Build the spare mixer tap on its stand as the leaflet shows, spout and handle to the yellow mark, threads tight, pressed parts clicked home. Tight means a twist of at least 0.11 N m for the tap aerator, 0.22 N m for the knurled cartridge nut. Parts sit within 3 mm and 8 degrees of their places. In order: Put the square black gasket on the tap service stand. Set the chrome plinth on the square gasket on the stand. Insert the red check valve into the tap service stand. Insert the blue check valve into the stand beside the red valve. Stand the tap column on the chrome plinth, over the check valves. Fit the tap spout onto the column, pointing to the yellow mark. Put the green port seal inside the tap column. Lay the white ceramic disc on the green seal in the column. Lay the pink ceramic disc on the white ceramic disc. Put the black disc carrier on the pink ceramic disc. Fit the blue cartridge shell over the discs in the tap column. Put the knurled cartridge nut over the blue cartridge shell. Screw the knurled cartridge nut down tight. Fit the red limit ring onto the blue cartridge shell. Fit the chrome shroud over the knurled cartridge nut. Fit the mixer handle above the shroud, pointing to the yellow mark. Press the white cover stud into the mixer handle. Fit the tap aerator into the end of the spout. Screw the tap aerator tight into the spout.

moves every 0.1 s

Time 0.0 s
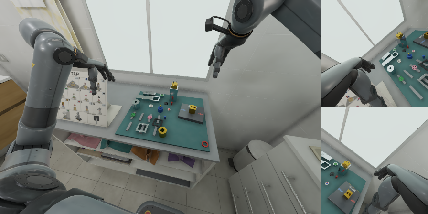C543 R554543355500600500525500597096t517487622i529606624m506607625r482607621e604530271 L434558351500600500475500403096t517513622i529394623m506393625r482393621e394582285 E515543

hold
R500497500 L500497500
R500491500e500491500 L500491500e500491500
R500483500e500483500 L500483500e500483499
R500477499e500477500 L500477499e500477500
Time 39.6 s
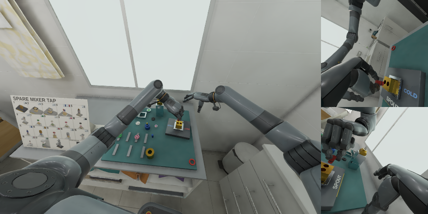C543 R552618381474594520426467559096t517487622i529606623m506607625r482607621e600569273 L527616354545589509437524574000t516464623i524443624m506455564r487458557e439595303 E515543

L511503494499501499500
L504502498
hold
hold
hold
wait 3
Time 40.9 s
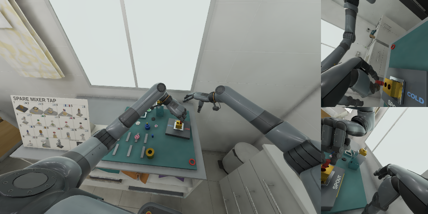C543 R552618381474594520426467559096t517487622i529606623m506607625r482607621e600569273 L530618352545588513438521575000t516464623i524443624m506455564r487458557e439597302 E515543

hold
hold
hold
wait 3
L501501500501500500500
L501503500502500501500
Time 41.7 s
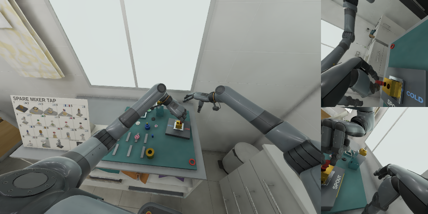C543 R552618381474594520426467559096t517487622i529606623m506607625r482607621e600569273 L530619352545588514438520576000t516464623i524443624m506455564r487458557e439597302 E515543

L500504499502500501500
L500505500
L500506500
L500506500
L499505500
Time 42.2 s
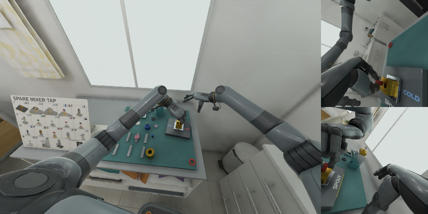C543 R552618381474594520426467559096t517487622i529606623m506607625r482607621e600569273 L530622352544589515437518576000t516464623i524443624m506455564r487458557e439598301 E515543

L500505500
L500504500
hold
hold
hold
Lt502494498i500505498
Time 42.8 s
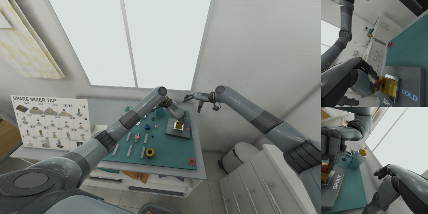C543 R552618381474594520426467559096t517487622i529606623m506607625r482607621e600569273 L530623353544589515437518576000t516464623i524443624m506455564r487458557e439598301 E515543

L500499499t501500500i500501500
Lt500501500i500499500
Lt500502500i500499500
Lt500502500i500498500
Lt500503500i500497500
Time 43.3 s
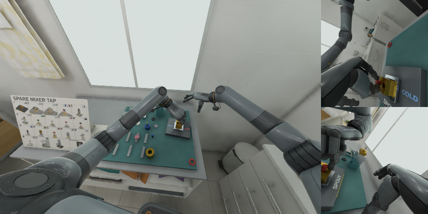C543 R552618381474594520426467559096t517487622i529606623m506607625r482607621e600569273 L530623352544589515437518576002t516467623i525441625m506455564r487458557e439598301 E515543

Lt500506500i500495500m500501504r500501504
L499498500m500500506r500502506
L497492499500501500500i500497500m500500506r500502507
L492486497500502501500t501502500m500500506r500501506
L478489493499506503500t501500500i500499500m500500505
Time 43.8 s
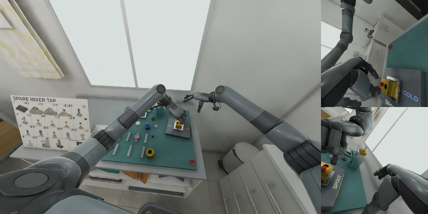C543 R552618381474594520426467559096t517487622i529606623m506607625r482607621e600569273 L527619351543589514439518577010t516473623i525435625m506456571r487460565e438597301 E515543

L462496487499510505500m500501504
L449503482499513507500r500500501
L443507480499515509500
L440509479499517510500m500500501r500500501e462486496
L442509479499516509500e455474499
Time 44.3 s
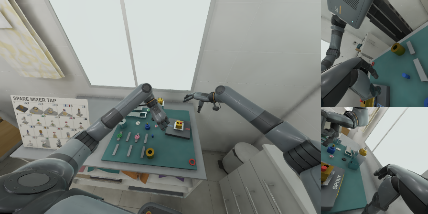C543 R552618381474594520426467559096t517487622i529606623m506607625r482607621e600569273 L501621342534594504456511589010t517472623i525435625m506456574r487460566e422594298 E515543

L455510484499512507500e464477498
L470511489499508505500e478485498
L486508494499505503500e490492499
hold
L500500500
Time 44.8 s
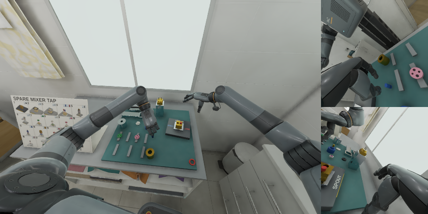C543 R552618381474594520426467559096t517487622i529606623m506607625r482607621e600569273 L487625337527596500468509594010t517472623i525435625m506456575r487460567e411587298 E515543

hold
hold
L499506500t500502500i500498500
L499513501
L500518501501499501500
L500519500
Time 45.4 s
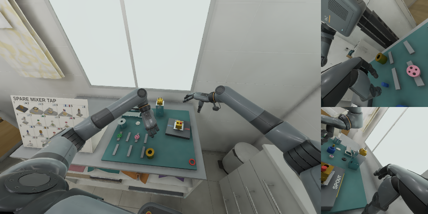C543 R552618381474594520426467559096t517487622i529606623m506607625r482607621e600569273 L487630337526597500468509594013t517474623i525433625m506456575r487460567e412589297 E515543

L500516500
L500512500
L500506500
hold
L500500500
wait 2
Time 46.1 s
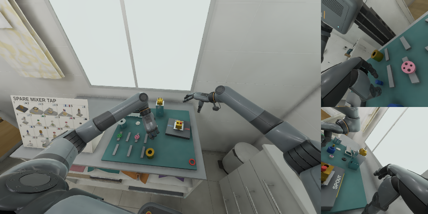C543 R552618381474594520426467559096t517487622i529606623m506607625r482607621e600569273 L487636338526597501467508594013t517474623i525433625m506456575r487460567e412590296 E515543

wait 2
Lt500495500i500504500
hold
Lt500495500i500504500
Lt500496500i500505500
Lt500496500
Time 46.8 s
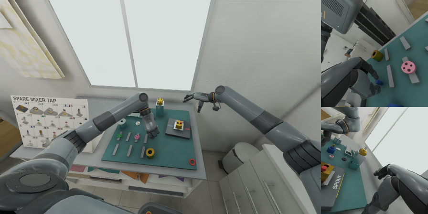C543 R552618381474594520426467559096t517487622i529606623m506607625r482607621e600569273 L487636337526597501467508594004t517468623i525439625m506456575r487460567e412590296 E515543

Li500505500
Lt500496500i500505500
Lt500496500i500505500
Lt500499499i500502499
Lt501495498i500506497m500500498r500500498
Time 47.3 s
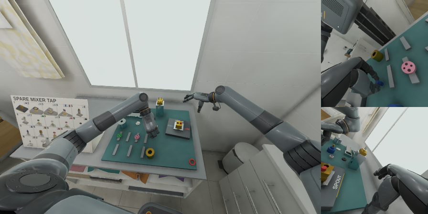C543 R552618381474594520426467559096t517487622i529606623m506607625r482607621e600569273 L487635338526597501467508594000t516466624i524442625m506456575r487460567e412590296 E515543

Lt501490497i499510496m500500497r500500497
Lt502489497i499510496
Lt502489497m500500497r500500497
L503495501t503489497i499510496m500500497r500500497
L507487503499501500500m500500497
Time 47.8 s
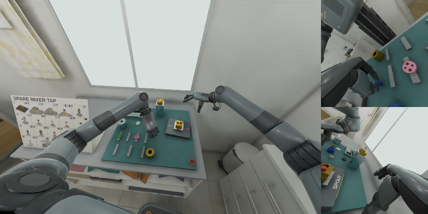C543 R552618381474594520426467559096t517487622i529606623m506607625r482607621e600569273 L488634338526597501467508594000t516465623i524443624m506456570r487460562e413590297 E515543

L519481507499502500500m500500497r500500497
L535478514498504500500
L548477519497505500500m500500497r500500497e545482533
L554477522497505500500e553474535
L554476523497505500500m500500497r500499498e559473529
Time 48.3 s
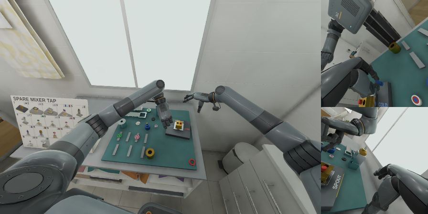C543 R552618381474594520426467559096t517487622i529606623m506607625r482607621e600569273 L510622346526596493475513596000t516464623i524443624m506456566r487460558e431583310 E515543

L551477521498505500500
L541484516499504500500
L528495510499503500500m500499498r500499499
L515501506
hold
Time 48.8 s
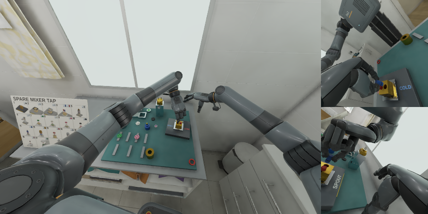C543 R552618381474594520426467559096t517487622i529606623m506607625r482607621e600569273 L526617353525596488481517597000t516464623i524443624m506455563r487458557e457572316 E515543

hold
hold
hold
hold
L500501501502500500500
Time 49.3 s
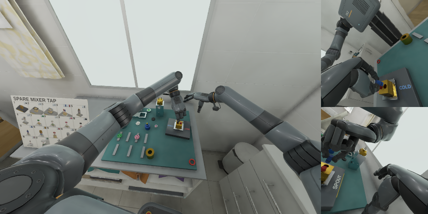C543 R552618381474594520426467559096t517487622i529606623m506607625r482607621e600569273 L526617353525596489481516597000t516464623i524443624m506455563r487458557e457572316 E515543

L500503501503500499500
L500504500
L500503500
L500502500
hold
